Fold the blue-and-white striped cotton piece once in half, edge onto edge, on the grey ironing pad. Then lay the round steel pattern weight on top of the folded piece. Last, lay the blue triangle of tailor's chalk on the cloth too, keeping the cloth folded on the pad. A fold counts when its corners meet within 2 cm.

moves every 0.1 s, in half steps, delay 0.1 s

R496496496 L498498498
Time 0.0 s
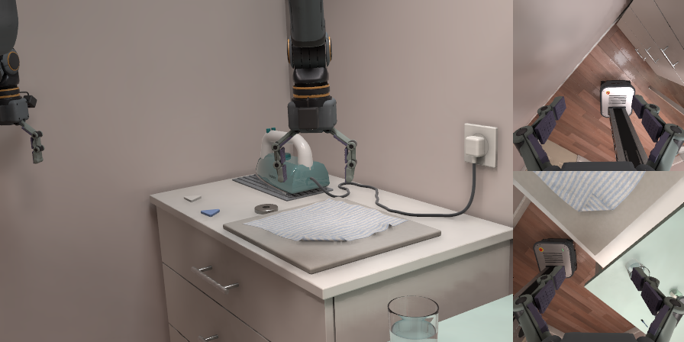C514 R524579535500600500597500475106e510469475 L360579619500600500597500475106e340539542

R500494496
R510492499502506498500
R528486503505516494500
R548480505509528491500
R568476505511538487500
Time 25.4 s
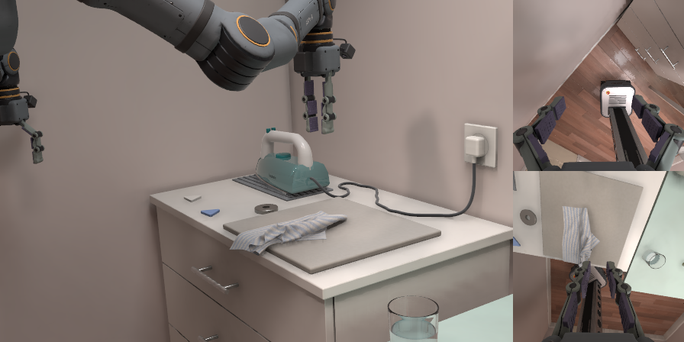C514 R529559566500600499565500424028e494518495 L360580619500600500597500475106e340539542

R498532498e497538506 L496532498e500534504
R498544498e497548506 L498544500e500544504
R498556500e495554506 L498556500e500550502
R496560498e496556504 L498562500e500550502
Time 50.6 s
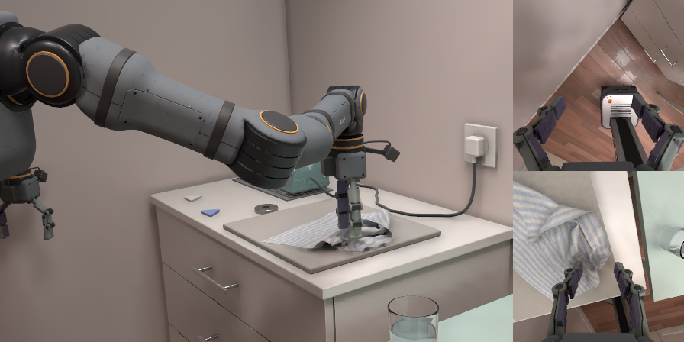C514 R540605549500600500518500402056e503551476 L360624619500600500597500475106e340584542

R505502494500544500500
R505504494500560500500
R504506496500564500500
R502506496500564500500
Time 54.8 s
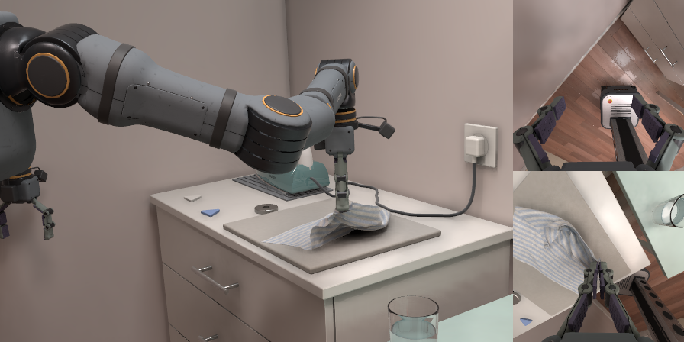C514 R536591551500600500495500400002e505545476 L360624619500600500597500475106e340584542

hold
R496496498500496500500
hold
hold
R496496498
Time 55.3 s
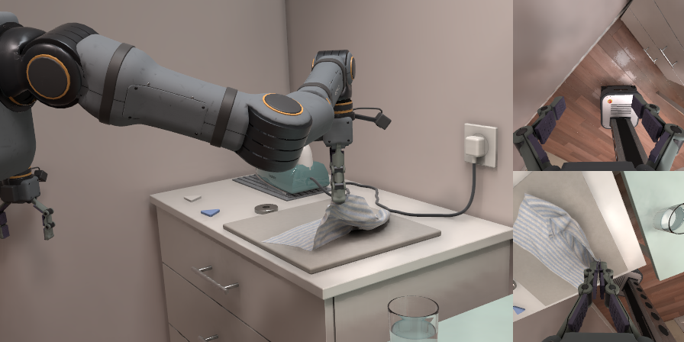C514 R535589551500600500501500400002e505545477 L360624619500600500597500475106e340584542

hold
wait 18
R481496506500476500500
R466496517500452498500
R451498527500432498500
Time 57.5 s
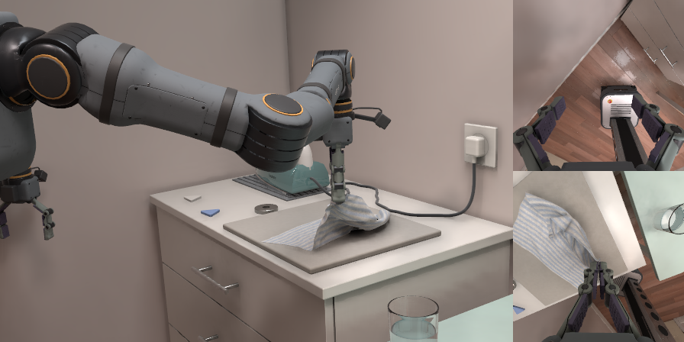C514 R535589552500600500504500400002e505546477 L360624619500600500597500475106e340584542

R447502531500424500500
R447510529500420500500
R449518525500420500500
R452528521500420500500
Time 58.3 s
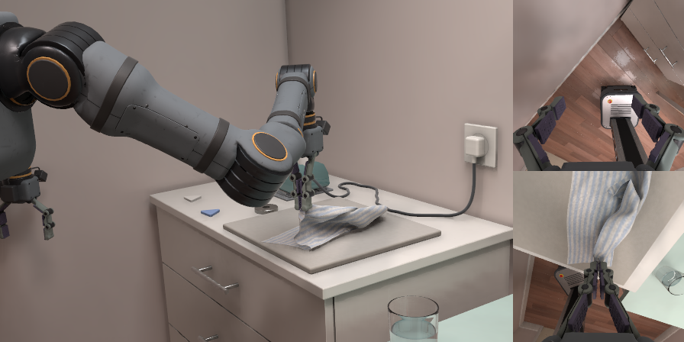C514 R517597561500600500586500449002e496562485 L360624619500600500597500475106e340584542

R478566504500456500500
R492560497500474500500
R505544494500488500500
R509524493
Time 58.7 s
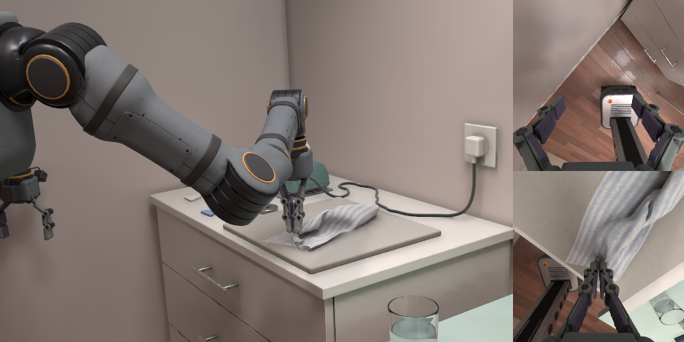C514 R514609562500600500596500472002e492567485 L360624619500600500597500475106e340584542

hold
hold
hold
hold
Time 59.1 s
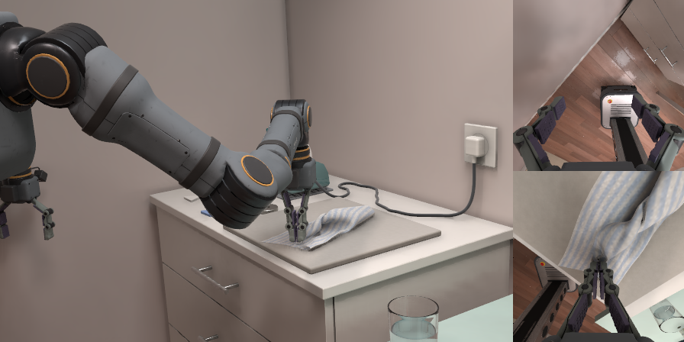C514 R516611562500600500596500473002e492567485 L360624619500600500597500475106e340584542

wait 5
R488492503500494498500
R475488506500488498500
R461486512500480498500
R452490513500474500500
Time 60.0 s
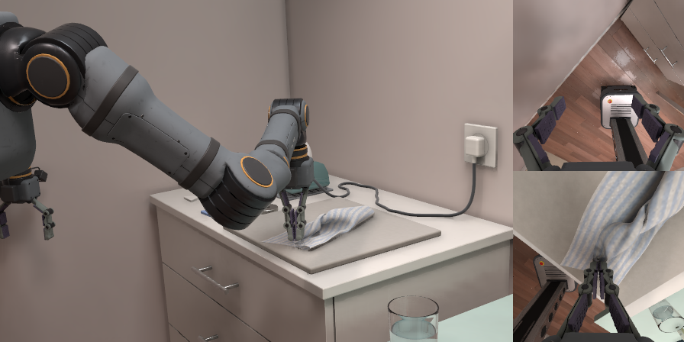C514 R514610562500600500597500476002e491568485 L360624619500600500597500475106e340584542

R450494515500468500500
R450500515500466500500
R457506512500472500500
R467508509500480500500
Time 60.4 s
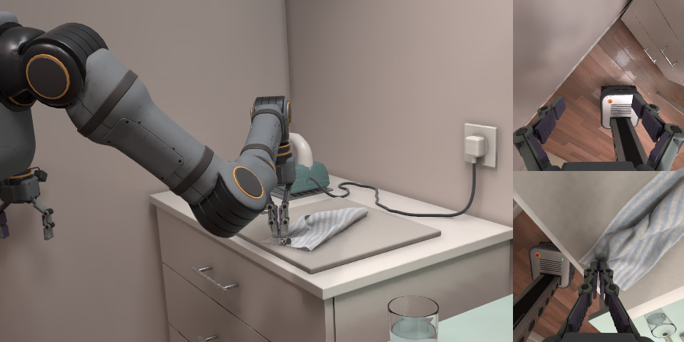C514 R505610565501600500600499496002e485573489 L360624619500600500597500475106e340584542

R479504504
R490500501
hold
hold
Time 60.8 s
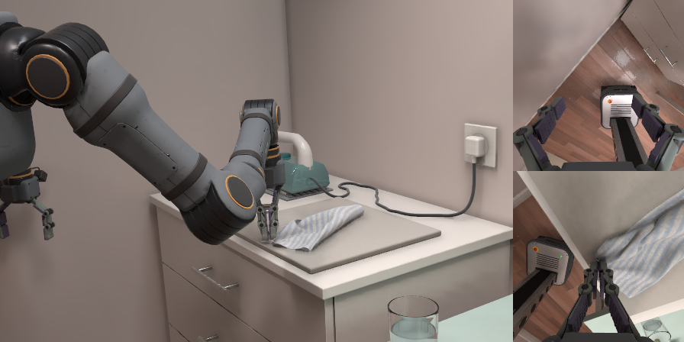C514 R502611566501600500600499502002e483575489 L360624619500600500597500475106e340584542

hold
R498498498500500500526
hold
hold
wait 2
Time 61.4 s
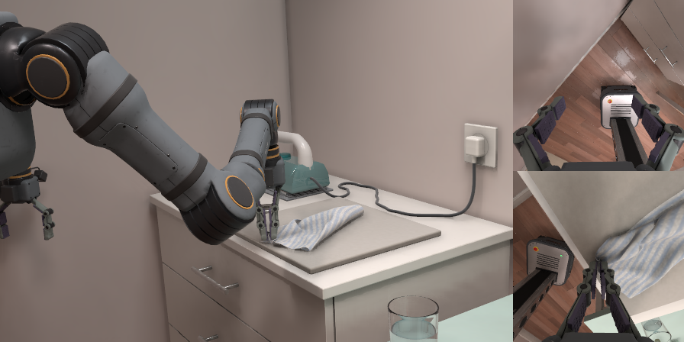C514 R502611566500600500600500502014e483575489 L360624619500600500597500475106e340584542

hold
hold
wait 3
R500486500
R502466502
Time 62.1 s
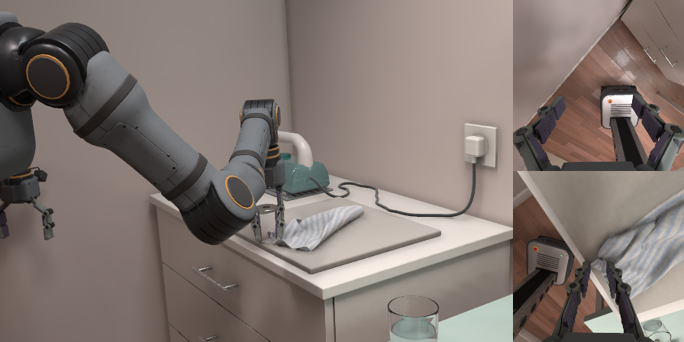C514 R502611566500600500600500502028e484575490 L360624619500600500597500475106e340584542

R513448509502508498500
R530440523506526499500
R551444537510546497500
R567450553513562495500
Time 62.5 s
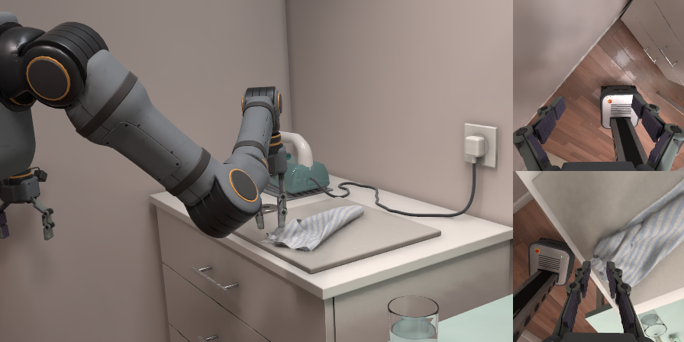C514 R505602569501600502600499493028e487571494 L360624619500600500597500475106e340584542

R578464562515570493500
R583478571515576495500
R585494575514576497500
R583504577514574497500
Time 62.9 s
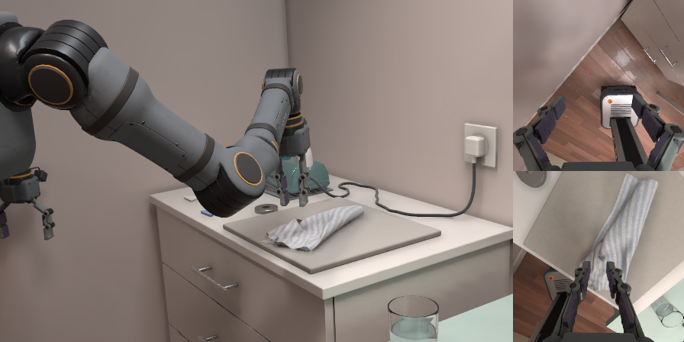C514 R517597579505600508590499457028e487568503 L360624619500600500597500475106e340584542

R577510572512568497500
R566510563512560497500
R548506547510544497500
R524502524506524497500
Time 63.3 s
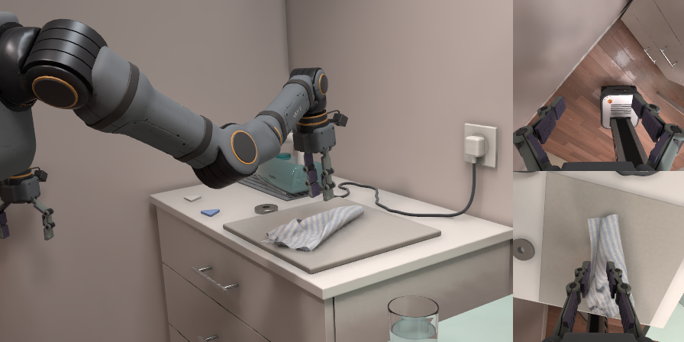C514 R533599594509599512561504421028e485558520 L360624619500600500597500475106e340584542

hold
hold
R498498498
hold
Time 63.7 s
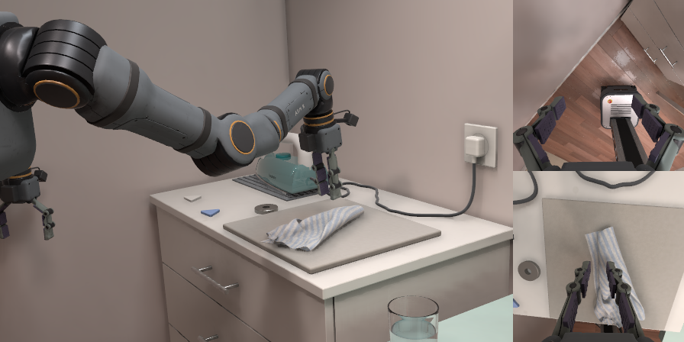C514 R535599596511599513556505417028e485557521 L360624619500600500597500475106e340584542

R493504491498500500500
R480516480494500499500
R473534471492502499500
R473548473492500497500
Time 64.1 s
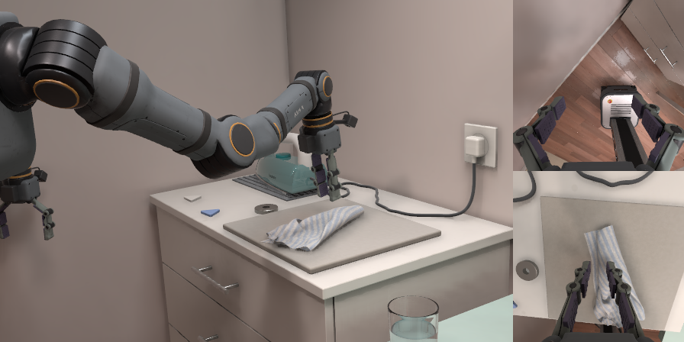C514 R534600595511599512555504417028e485559520 L360624619500600500597500475106e340584542

R482550480494500499500
R489544489496500500500
R494530495
hold
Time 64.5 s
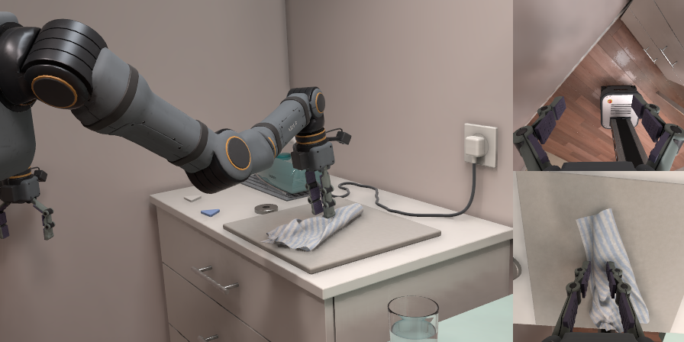C514 R531609591512599508555500417028e483563517 L360624619500600500597500475106e340584542

hold
hold
R498498498
hold
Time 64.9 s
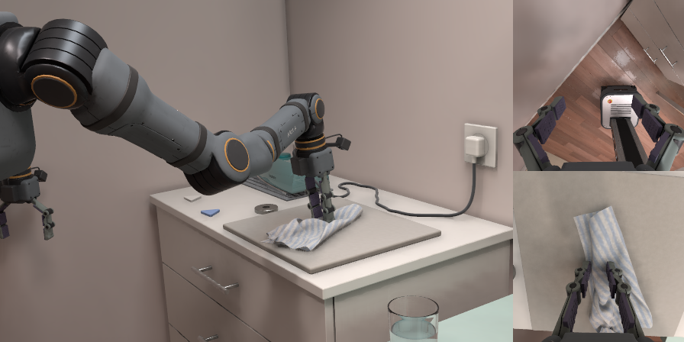C514 R531611591512599508555500417028e482564517 L360624619500600500597500475106e340584542

R498498498500500500472
hold
hold
hold
hold
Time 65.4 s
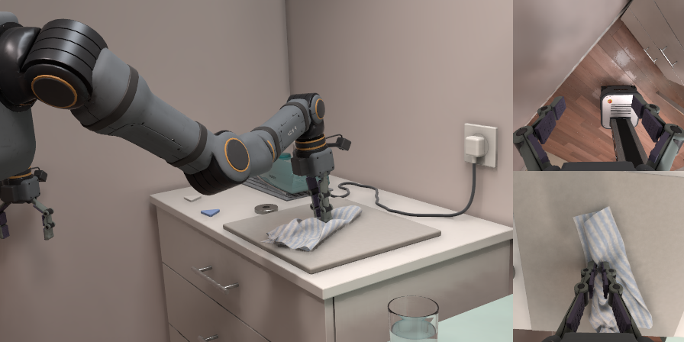C514 R531611591512599507555500417003e482564517 L360624619500600500597500475106e340584542

hold
hold
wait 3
R500486498
R502474496
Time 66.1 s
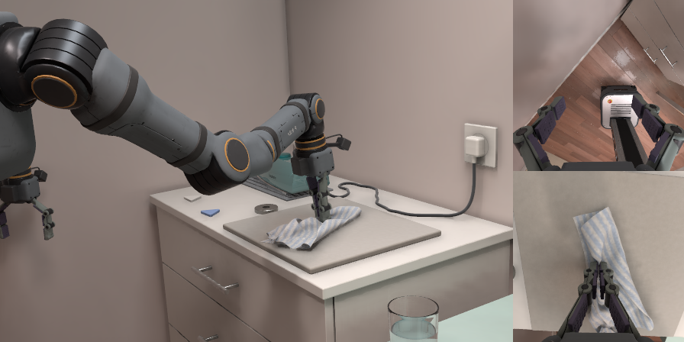C514 R531611591512599507555500417002e482564517 L360624619500600500597500475106e340584542

R505458494502500500500
R505450492
R509440493502500500500
R511436493504500500500
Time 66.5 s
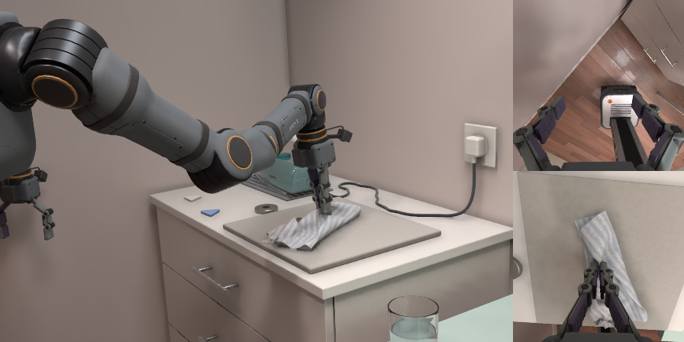C514 R532604590512599508555500417002e484562516 L360624619500600500597500475106e340584542

R511434495506500501500
R513438495506500499500
R510446497
R508456497504500498500
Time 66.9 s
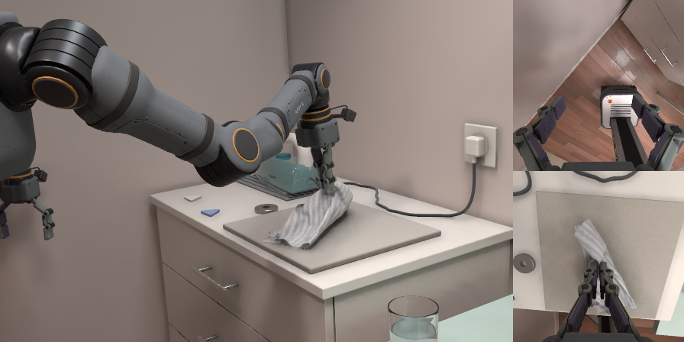C514 R534595590512599511555503417002e487560516 L360624619500600500597500475106e340584542

R502472496
hold
R496496498500500500500
hold
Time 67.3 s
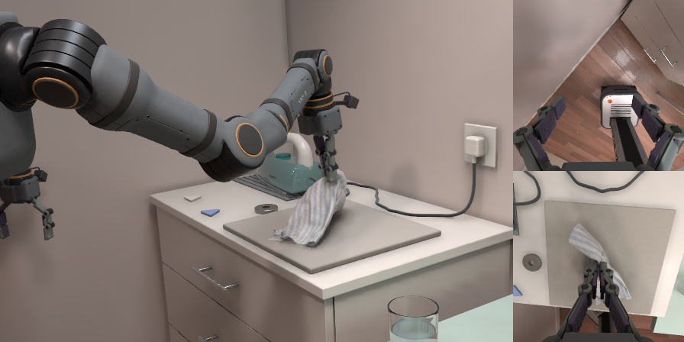C514 R535589590512598513555504417002e488558515 L360624619500600500597500475106e340584542

hold
hold
R498496498
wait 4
R507502491
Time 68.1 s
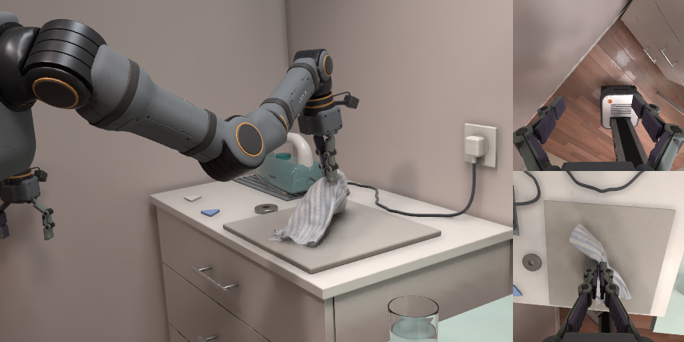C514 R535589590512598513555504417002e488558516 L360624619500600500597500475106e340584542

R518506482500498498500
R533512473
R542514466502498496500
R548518463502496496500
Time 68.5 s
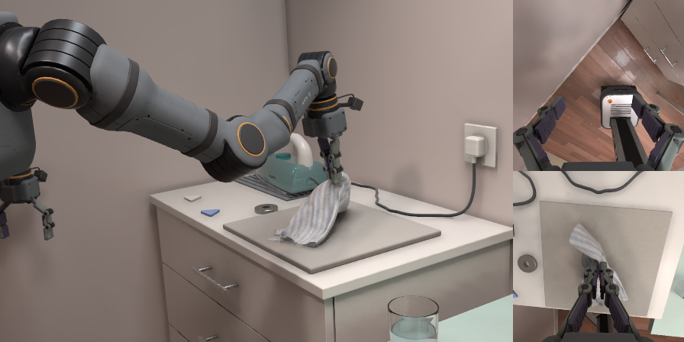C514 R539591587513598513556504417002e491558512 L360624619500600500597500475106e340584542

R550522459502496496500
R550526459502496496500
R548532459501496494500
R548536459501494492500
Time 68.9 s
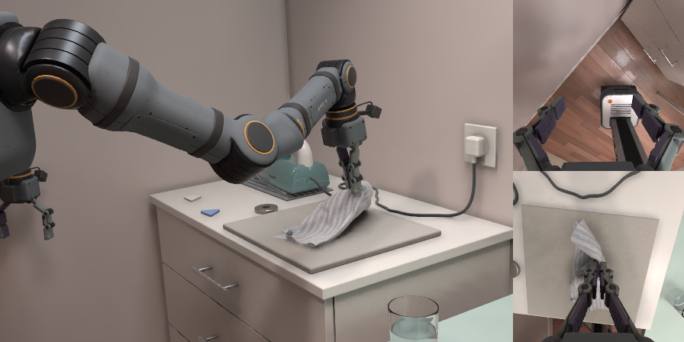C514 R548595581514598515558504419002e494557508 L360624619500600500597500475106e340584542

R544538460501494492500
R538538464
R531538467500498496500
R525534474
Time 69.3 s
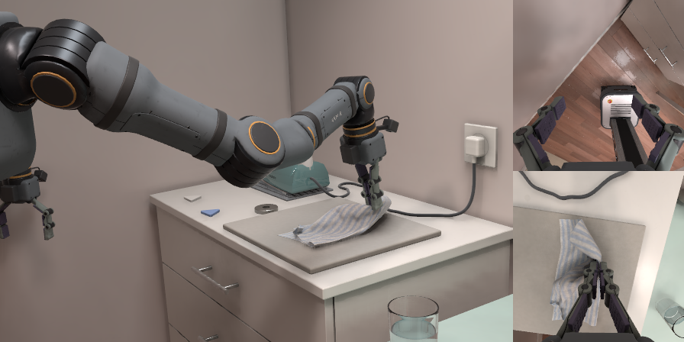C514 R556602574517597515561502421002e496557502 L360624619500600500597500475106e340584542

R516526482
R507514489
hold
hold
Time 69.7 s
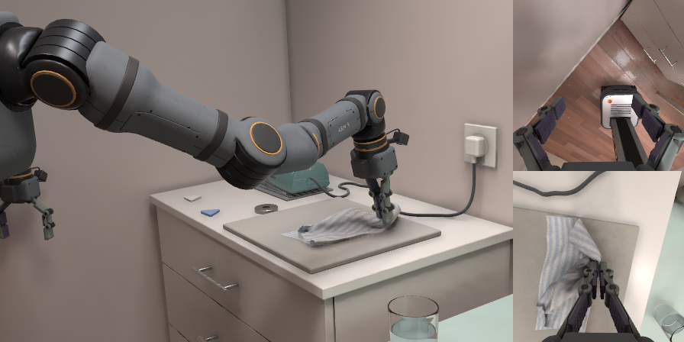C514 R560608571518597515561501421002e496557500 L360624619500600500597500475106e340584542

hold
R500500496500500500520
R503502492
R505502488
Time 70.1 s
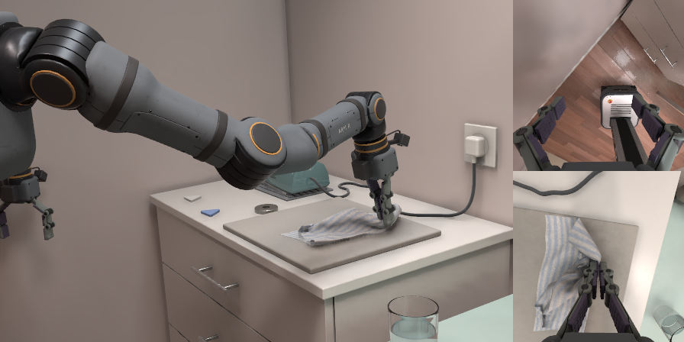C514 R561608570518597515561501421005e496557500 L360624619500600500597500475106e340584542

R505496488
R503488490
R499478492
R496464496
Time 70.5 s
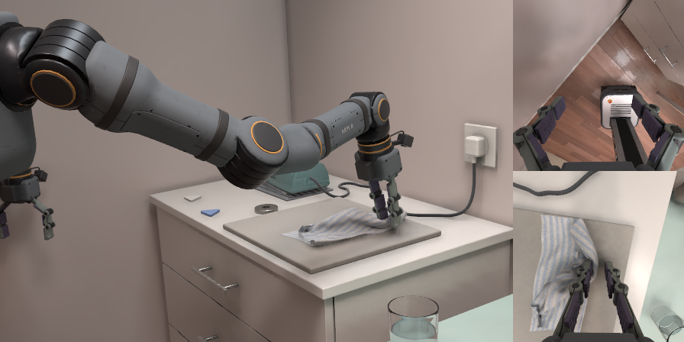C514 R562608569518597515561501421022e497557500 L360624619500600500597500475106e340584542

R498452500500504500500
R503444512506520501500
R505444527512540501500
R507462533516554500500
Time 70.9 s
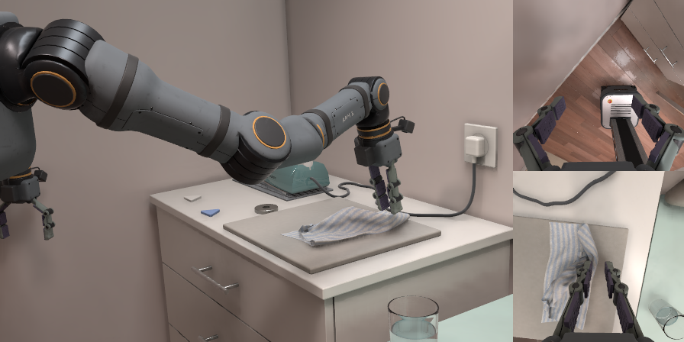C514 R563599571520597516552504415022e498554501 L360624619500600500597500475106e340584542

R507480533516556500500
R506494525512548499500
R503496514510538501500
R501496506506522501500
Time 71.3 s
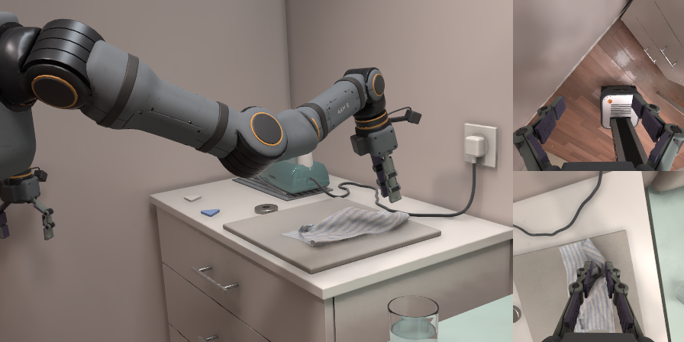C514 R564597576524595517523511403022e497554505 L360624619500600500597500475106e340584542

hold
hold
R496498498
hold
R494500499500496498500
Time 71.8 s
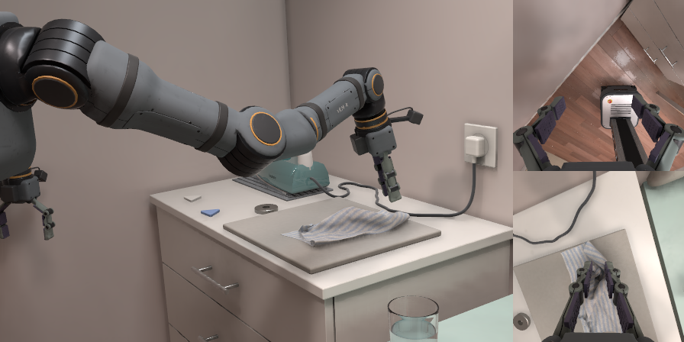C514 R564597576525595517519513403022e496554506 L360624619500600500597500475106e340584542

R489508507494480499500
R482520514486460501500
R478530522480446500500
R478534522480444500500
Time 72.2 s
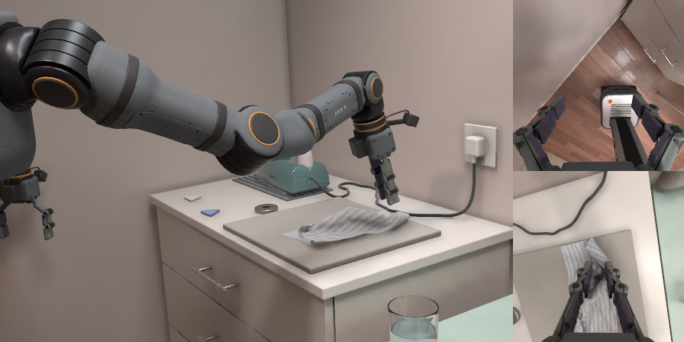C514 R563599578522596516534508406022e496554508 L360624619500600500597500475106e340584542

R482542514486460499500
R489546505492478499500
R494544499
R498534496
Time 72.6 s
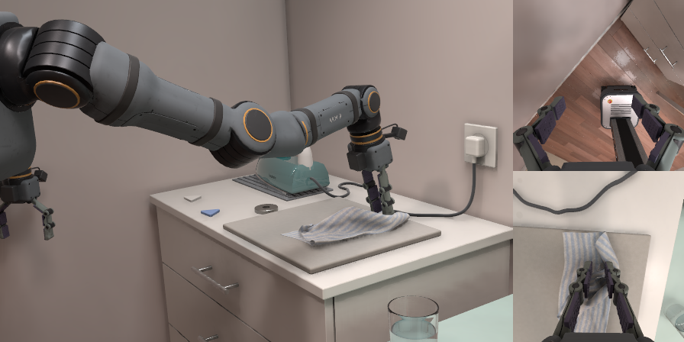C514 R561609581519597513555500416022e492552515 L360624619500600500597500475106e340584542

R496518496
R496506498
hold
hold
hold
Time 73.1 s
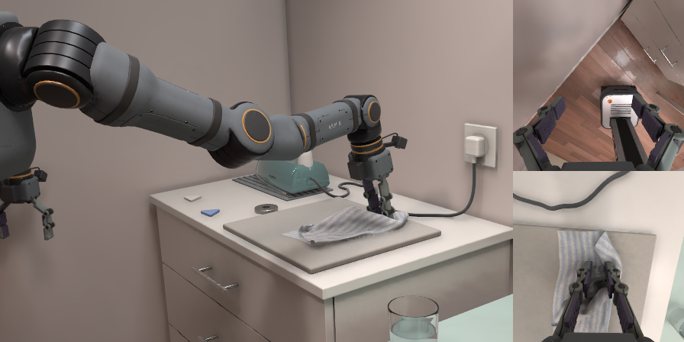C514 R561611581519597513555500416022e492553516 L360624619500600500597500475106e340584542

R496498498500500500478
hold
hold
hold
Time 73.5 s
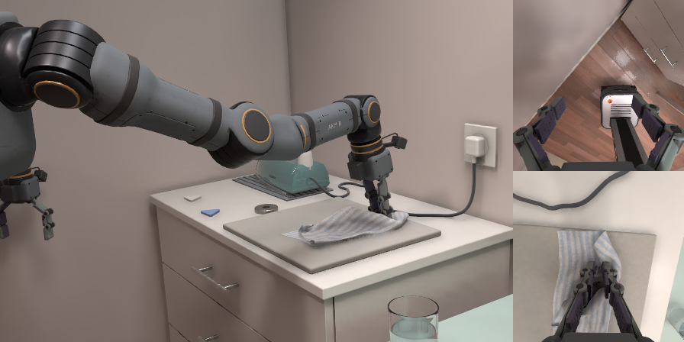C514 R561611581519597513555500416002e492553516 L360624619500600500597500475106e340584542

hold
hold
hold
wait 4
R498488500502500498500
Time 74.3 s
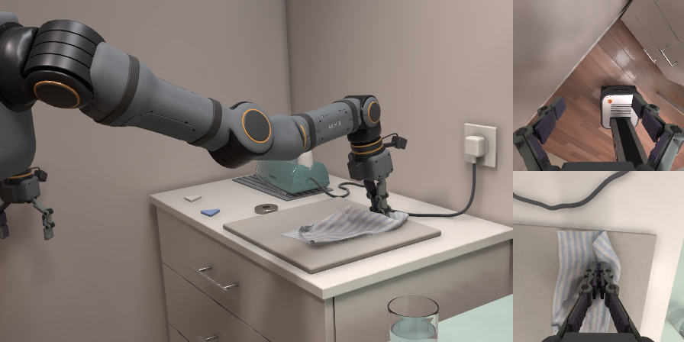C514 R561611581519597513555500416002e492553516 L360624619500600500597500475106e340584542

R500478504504498496500
R501466508505498494500
R505460513505498492500
R511456515507500491500
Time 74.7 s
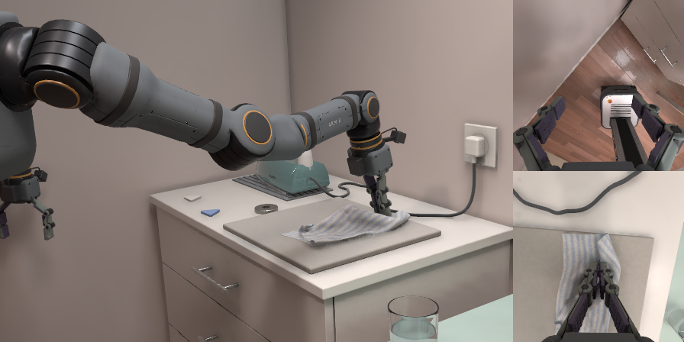C514 R561607582522596515556501417002e492553514 L360624619500600500597500475106e340584542

R514456518509500487500
R515460514509500487500
R511468511507500489500
R508478505
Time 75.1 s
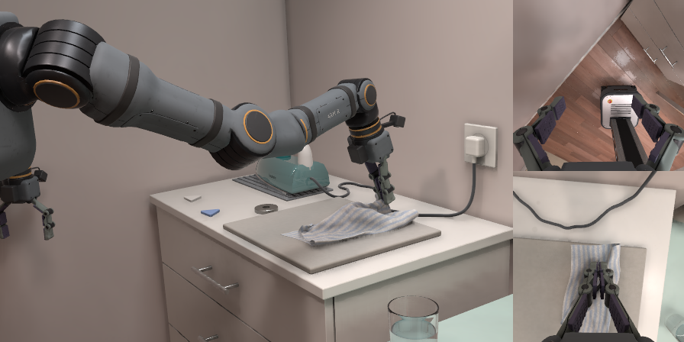C514 R564601585528594519556501417002e493553514 L360624619500600500597500475106e340584542

hold
hold
hold
hold
R502486504504498496500
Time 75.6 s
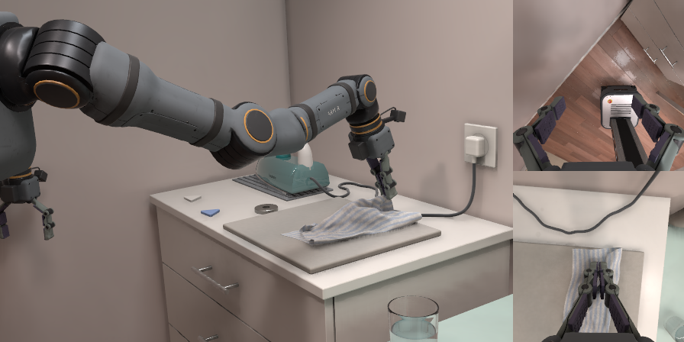C514 R565599586529593520556501417002e493553514 L360624619500600500597500475106e340584542

R505474515509498491500
R505474531514496485500
R500486542514496481500
R493512550514496481500
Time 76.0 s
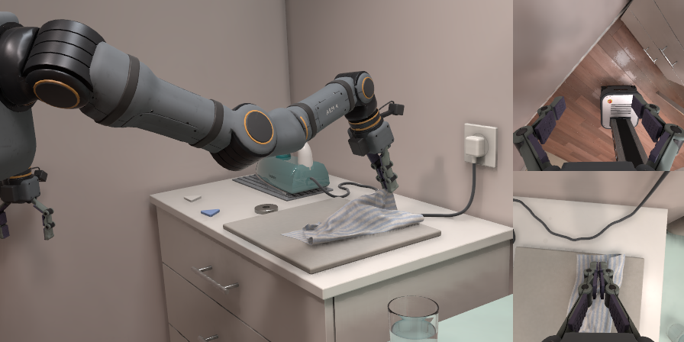C514 R566596590534590526557502418002e493553513 L360624619500600500597500475106e340584542

R487532547512498483500
R482548540509498487500
R481550532507500491500
R484544522
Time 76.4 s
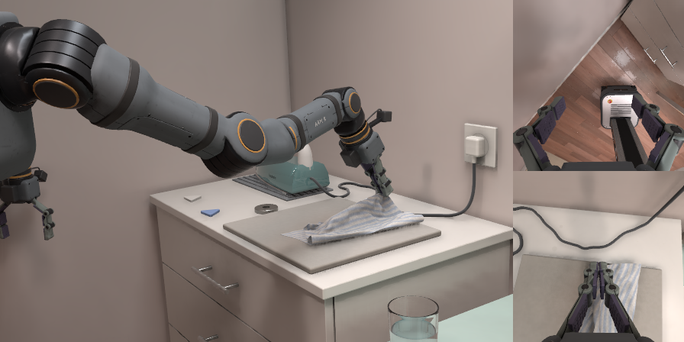C514 R564604599542584533558502419002e488557516 L360624619500600500597500475106e340584542

R486534515
R491518507
hold
hold
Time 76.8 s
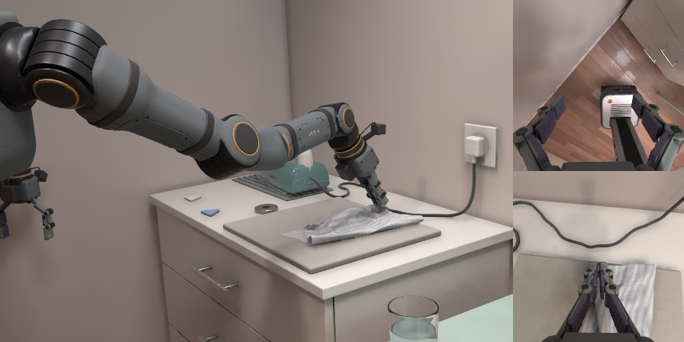C514 R563609601543584533558502419002e486558518 L360624619500600500597500475106e340584542

hold
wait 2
R496502500
R496506500
R496508502
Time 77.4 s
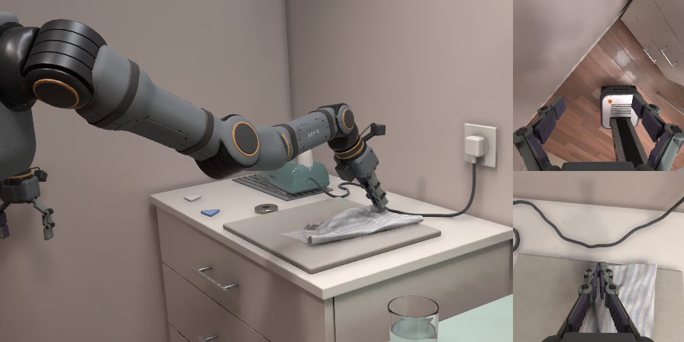C514 R562609601543584533558502419002e486558518 L360624619500600500597500475106e340584542

R498506502
R498504500
hold
hold
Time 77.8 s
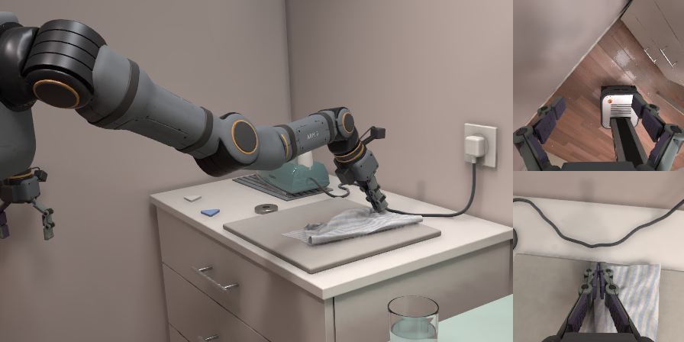C514 R562611602543584533558502419002e486557520 L360624619500600500597500475106e340584542

hold
R496496500500500498520
R494496503
R491498505
R491494505
R494484503
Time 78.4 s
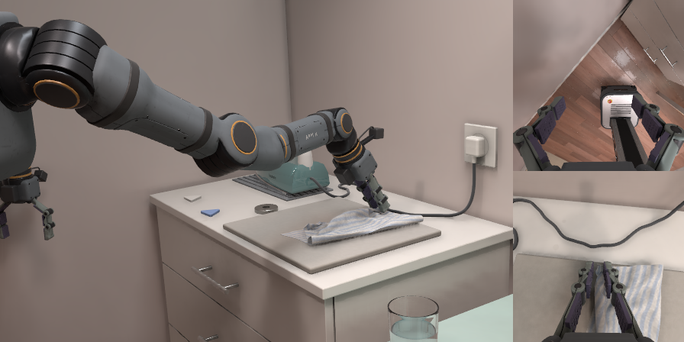C514 R562611603544584533558502419022e485557520 L360624619500600500597500475106e340584542

R494470499
R489454493
R477444486498498502500
R460440474489488507500
